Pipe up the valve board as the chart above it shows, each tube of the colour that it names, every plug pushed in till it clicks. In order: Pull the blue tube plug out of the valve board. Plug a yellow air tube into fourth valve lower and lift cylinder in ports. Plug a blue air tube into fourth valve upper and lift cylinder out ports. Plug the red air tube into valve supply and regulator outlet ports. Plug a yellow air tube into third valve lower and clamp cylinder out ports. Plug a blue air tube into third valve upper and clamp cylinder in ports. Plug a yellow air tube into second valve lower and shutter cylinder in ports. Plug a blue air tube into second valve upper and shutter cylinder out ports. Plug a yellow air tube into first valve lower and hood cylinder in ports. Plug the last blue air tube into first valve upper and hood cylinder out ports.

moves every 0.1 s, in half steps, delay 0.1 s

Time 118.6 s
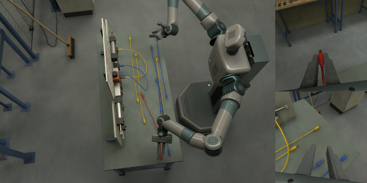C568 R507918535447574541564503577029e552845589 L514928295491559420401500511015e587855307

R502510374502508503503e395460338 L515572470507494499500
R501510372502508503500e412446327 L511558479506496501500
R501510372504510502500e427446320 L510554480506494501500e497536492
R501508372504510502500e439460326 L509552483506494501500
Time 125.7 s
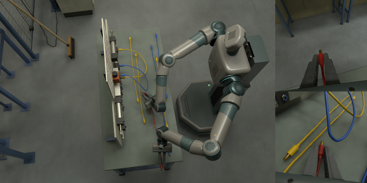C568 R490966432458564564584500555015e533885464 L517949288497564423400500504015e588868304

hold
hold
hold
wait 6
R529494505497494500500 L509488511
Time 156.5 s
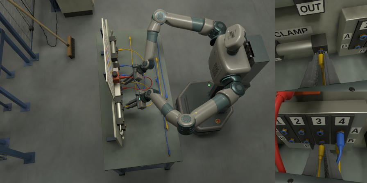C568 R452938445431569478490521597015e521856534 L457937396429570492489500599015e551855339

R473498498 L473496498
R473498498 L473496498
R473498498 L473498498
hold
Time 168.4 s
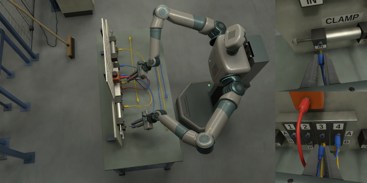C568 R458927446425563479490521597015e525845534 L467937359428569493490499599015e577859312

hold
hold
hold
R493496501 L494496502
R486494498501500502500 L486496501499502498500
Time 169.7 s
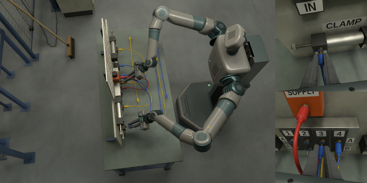C568 R452926445425562479490520597015e524846532 L461937359429570493490500600015e573859315

L497496502
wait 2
R490500500 L490496500
R482500499 L480496500
R474500500 L474496500
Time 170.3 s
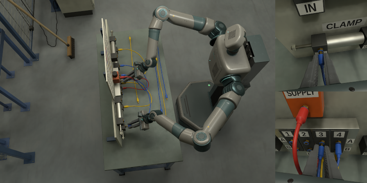C568 R452926445425562479490520597015e524846532 L461937358429570493490500600015e572859315

R472500499 L472496499
hold
hold
hold
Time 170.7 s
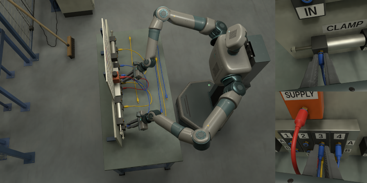C568 R451926445425563479490520597015e524846531 L459937358430571493490500600015e570859317

R477500500
hold
hold
R490500500
R500500503
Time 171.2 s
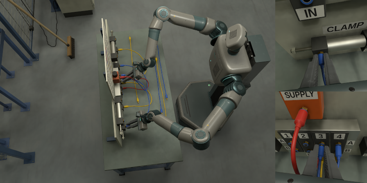C568 R451926445426564479490520597015e524846531 L458937358430571493490500600015e570859317

R501500502
hold
hold
R500500500500500500510
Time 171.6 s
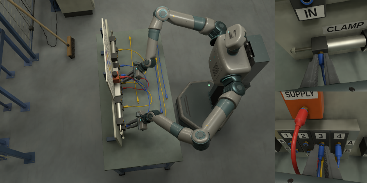C568 R451927445425562479490520597014e524846532 L458937358430571493490500600014e570858317

R501500502500500500508
R501500502
R507500502
R510500503
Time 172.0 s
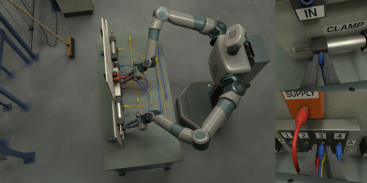C568 R451927445425562479490520597022e524846532 L458937358430571493490500600014e570858317

hold
R505500503
hold
hold
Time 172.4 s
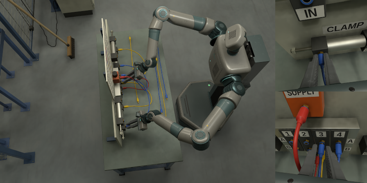C568 R452927445425562479490520597022e524846532 L458937358430571493490500600014e570858317

hold
R500498503499500498478
hold
hold
hold
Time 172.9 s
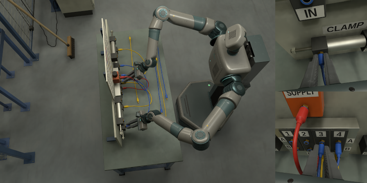C568 R452927445425563479490521597015e524846532 L458937358430571493490500600014e570858317

R497500502
R493500501
R487500500e499500488
R479500499
R477500500500500503500 L486496501
R477500500
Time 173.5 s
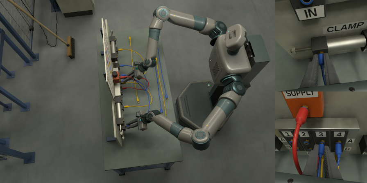C568 R452927445426564479490521597014e524846532 L458937358430571493490500600014e570858317

hold
hold
R488500501
R497500502
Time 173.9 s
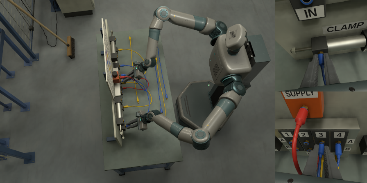C568 R452927445426564479490521597014e524846531 L458937358430571493490500600014e570859317

R498502501500502510500
R497502500498502514500
R492502499497502512500
R483500498
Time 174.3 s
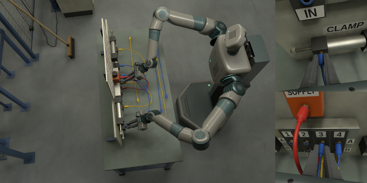C568 R452927445422559480490520597014e523847531 L458937358430571493490500600014e570858317

R476500499
R469500499500500503500
R469500499
hold
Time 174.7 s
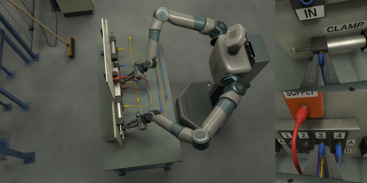C568 R451927445422559479490521597015e523848532 L458937358430571493490500600014e570859317

hold
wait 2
R490500500 L494496502
R500500503 L500496503
R501500502 L502496503
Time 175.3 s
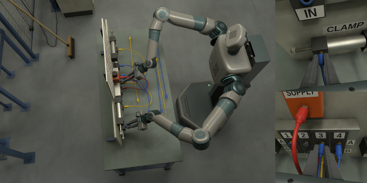C568 R451927445422559480490521597014e523848531 L458937358430571493490500600014e570859317

R501500502500500503510 L501496502500500503510
R501500502500500503509 L501496502500500503509
hold
hold
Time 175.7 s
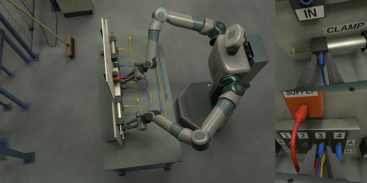C568 R450928445421558480490521597023e523848532 L458937358429570493490500599023e571859316

R510492503 L508492504
R527478509 L525474506e510482497
R550462514500502500500e513464513 L543456507
R569446520 L562434507500496500500
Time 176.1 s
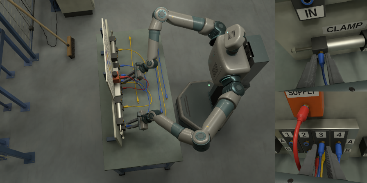C568 R453926445421557479490521597023e523848532 L460935358429570493490500600023e572858316

R580436524499506498500 L573424506500494500500
R585430527500510497500 L579416507500490500500
R586430532500516497500 L582416507500484500500
R582444540502524496500e526440495 L579430507500478500500
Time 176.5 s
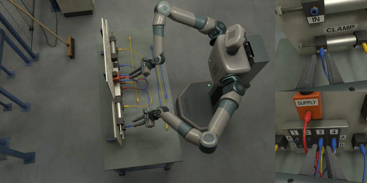C568 R465915449420558482493521598023e527839536 L472923359429569490486500599023e580852312

R575464550502530493500e522450485 L575450505502470499500
R565490560502538493500 L569480504500464497500
R559512568501542492500 L565504505500458497500
R554528575501546492500 L562520505499454498500
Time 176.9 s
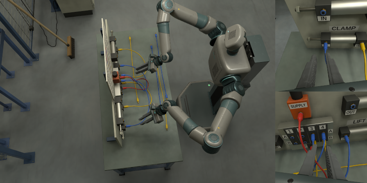C568 R478910457420560496511520597023e531830535 L484915360431570479470499595023e584848311

R553534578503548490500 L561526506500452500500e448490538
R553536578504548492500 L562526505500452500500e447492542
R556536578504548492503 L564526503500452500503e445494543
R556538578504548492500 L564526503500452500500e445500543
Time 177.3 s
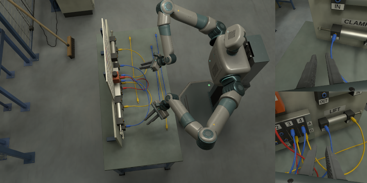C568 R486916469425564517537518591023e530830532 L494920360440570462446499584023e577846316

R556538578503550490500 L565526505500454500500e445502546
R556538578501550492500 L565528508500454500500
R557536575501548492500 L566526506500454500500
R558536574501548492500 L566526506500452500500
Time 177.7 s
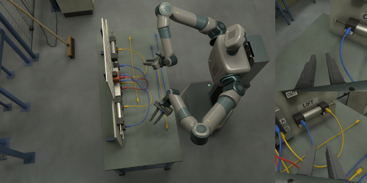C568 R495922482436567537561515578026e529833529 L504924361451570447425498566026e569846323

R558536574503548490500 L566526506500452500500
R558534574504548492500e489528506 L565528508499452498500
R558536574504548492500e490526510 L566528506499452498500e459506545
R560536573502548493500 L566528509502454499500e463492550
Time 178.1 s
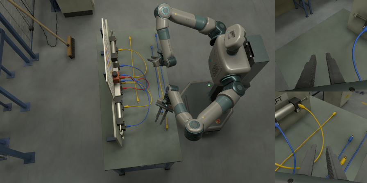C568 R505929495454569555582511556026e526838530 L516930362470570435409498540026e559849331

R559536571501548492500 L566526509500454500500e466486550
R558538567501546492500 L566530509500454500500e468498540
R553544560501544492500 L560538509500456500500e471518531
R542558546502540493500 L546556507502460499500e470540524
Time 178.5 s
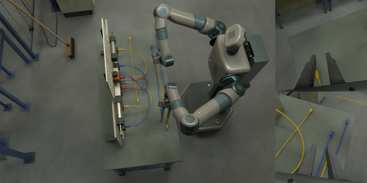C568 R513935505471571565594507535026e525842533 L526934363485570430402498519026e555847337

R532574531502536493500 L532572505502464499500
R521590517502532493500 L520588502502468499500
R512594509501528494500 L513594500500472500500
R508570504500518497500 L507570499
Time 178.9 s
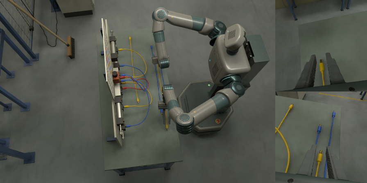C568 R518949511490571570599502512026e522855534 L531949364502570429400498496026e549858341

L504536502501492502500
hold
R503500500
hold
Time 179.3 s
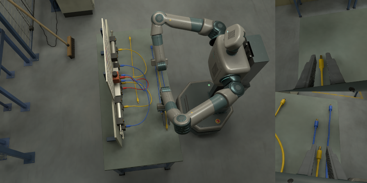C568 R519954511493570571600502509026e521859534 L531954364504571429400498492026e548862341

hold
hold
R501522507499500498496 L502524496500504497500
R500544513500500497500 L505546491499508496500
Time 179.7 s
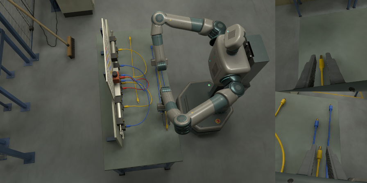C568 R518954511493571570600502509026e521859534 L531954364504571430400498492026e548862341

R498554514 L507558489499510496500
R497550510 L504552492
R499540506 L503542498
R501532502 L503532500
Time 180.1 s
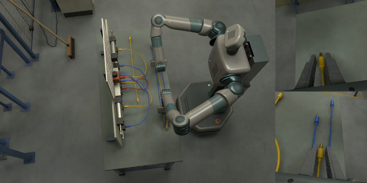C568 R518963513494570571600500509022e520865534 L531963362503571429400500496026e547867341

R503522500 L503520500
hold
hold
R501510502498500497478 L500502503500500500474
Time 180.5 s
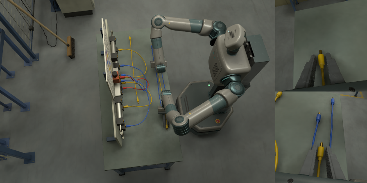C568 R518965513493570571600502509023e520868533 L532966362502571429400500497026e546871342

hold
L500502500
hold
hold
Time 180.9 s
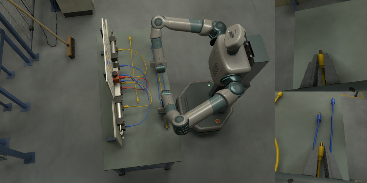C568 R517965513493570571600502509015e519868533 L532966362502570429400500497015e546871342

hold
R506494501
R507482502
R515478503
R522478503e502480503
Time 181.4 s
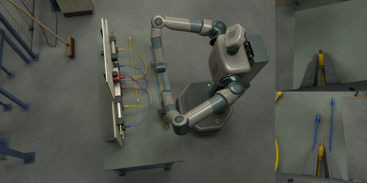C568 R518965513493570571600500509015e520867533 L532966362503570429400500497015e546871342

R530488502
R532498502
R524510501
R514518502500500500510
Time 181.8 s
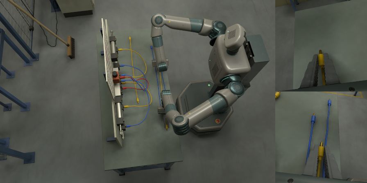C568 R522962513494571570600500509015e520865534 L532966362502570429400500497015e546871342

R506516501
hold
hold
hold
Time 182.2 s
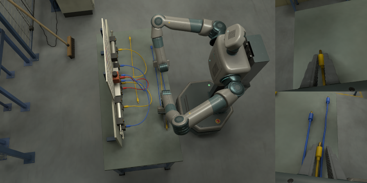C568 R523965513494571570600500509025e520867533 L532966362503570429400500497015e546871342

R503504500
R503510500500500500475
hold
hold
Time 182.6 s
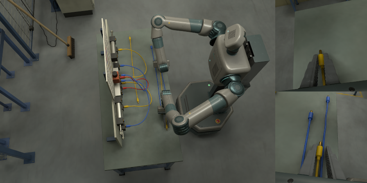C568 R524966513494571571600500509015e520867533 L532966362502570429400500497015e546871342

hold
hold
hold
hold
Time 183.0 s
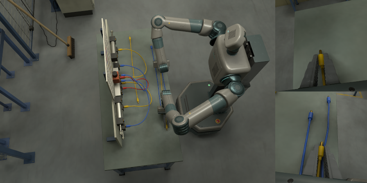C568 R524966513494570571600500509015e520868533 L532966362502570429400500497015e546871342

hold
hold
hold
hold
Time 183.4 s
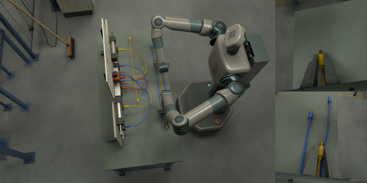C568 R524966513494570571600500509015e520868533 L532966362502570429400500497015e546871342

hold
hold
hold
hold
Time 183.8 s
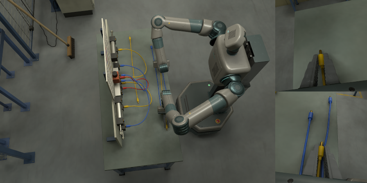C568 R524966513494570571600500509015e520868533 L532966362502570429400500497015e546871342

hold
hold
hold
hold
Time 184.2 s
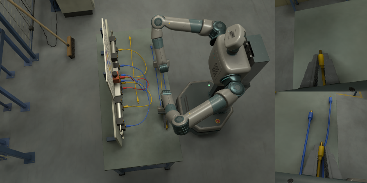C568 R524966513494570571600500509015e520868533 L532966362502570429400500497015e546871342

hold
hold
hold
hold
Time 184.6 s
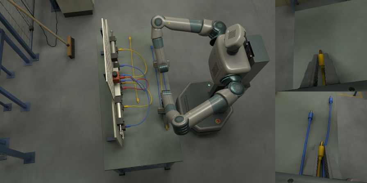C568 R524966513494570571600500509015e520868533 L532966362502570429400500497015e546871342

R501504502
hold
hold
hold
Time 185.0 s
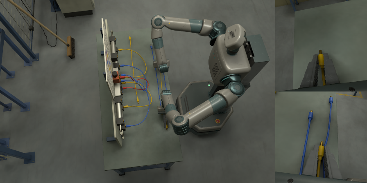C568 R523966513494570571600500509015e520868533 L532966362502570429400500497015e546871342

hold
hold
hold
hold
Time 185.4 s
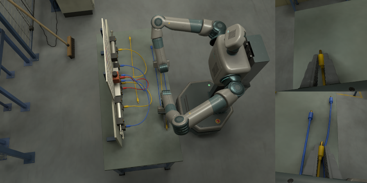C568 R523966513494570571600500509015e520868533 L532966362502570429400500497015e546871342

hold
hold
hold
hold
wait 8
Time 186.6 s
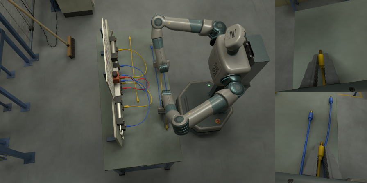C568 R523966513494570571600500509015e520868533 L532966362502570429400500497015e546871342

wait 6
R500468500500498500500 L500466503502504499500e505468496
R500432497500494500500 L499430506502506499500
R501400494500492500500 L499396508500508500500
R503394495502492499500 L503392508500506500500
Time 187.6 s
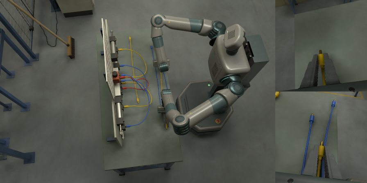C568 R523960513492571570599500511015e520865534 L531960363501571430400501499015e547867342

R503422498 L504420505
R502458499 L501458502500502500500
hold
hold
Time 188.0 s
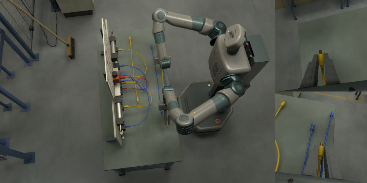C568 R524948512491570571599499514015e522855535 L531948363499571430400500502015e550857340

L501498502
hold
hold
hold
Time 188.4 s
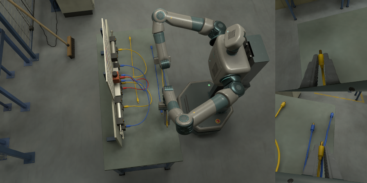C568 R523948512491570571599499513015e522855535 L531948363499571430400500502015e550857340

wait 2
R503498500
R507514502 L503512500
R514542504 L504536502
R518568506 L506558501
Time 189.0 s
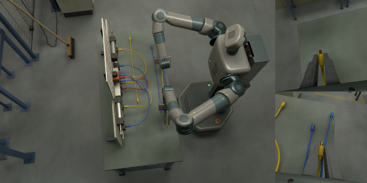C568 R523948512491570571599499513015e522855535 L531948363499571430400500502015e550857340

R519578508e488556484 L506568501
R515572506 L504562499
R511560504 L504550499
R507542502497500500510 L504532499
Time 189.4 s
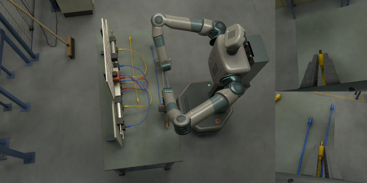C568 R526960513491570571599499513015e520863533 L532958363499571429400501502015e547865341

R504524502 L504516502
hold
hold
R503498500
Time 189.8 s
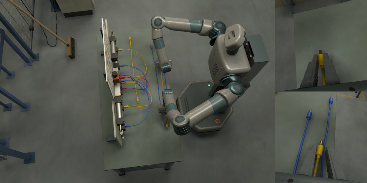C568 R526966513491570571599499513025e519867532 L532963363499571430400500502015e547868341

hold
R503492500
R503486500
R501482502
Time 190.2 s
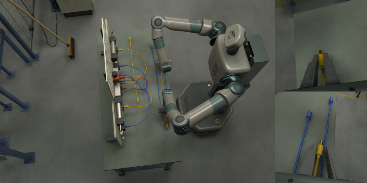C568 R527965513491570570599499513025e519867533 L532963363499571430400500502015e547868341

hold
hold
hold
hold
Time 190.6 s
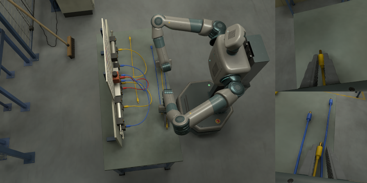C568 R526963513491571570599499514025e520866533 L532963363499571430400500502015e547868341

R498500507
R493502511
R486500511
R481500505
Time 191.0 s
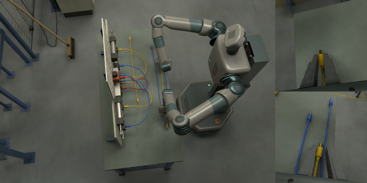C568 R526963514491570570599499513025e520866534 L532963363499571430400500502015e547868341

R477498500
R476498499
R476498499
R480498498
